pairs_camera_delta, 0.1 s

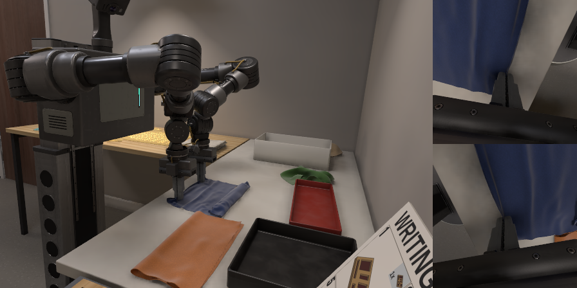R -119 163 915, 1 98 19, 93 6 -37, 2. L -58 131 1081, 1 98 19, -93 -7 37, 2. Base. Camera 1161, 5 -97 -22

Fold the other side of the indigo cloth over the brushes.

R: position x=+0 y=-7 z=-2 rotation rx=+0.4 ry=+0.0 rz=+0.3 grip=-2 | L: position x=+1 y=-8 z=-2 rotation rx=+0.2 ry=+0.0 rz=+0.1 grip=-1 | base forward=+0 left=+0 turn_left=+0.0
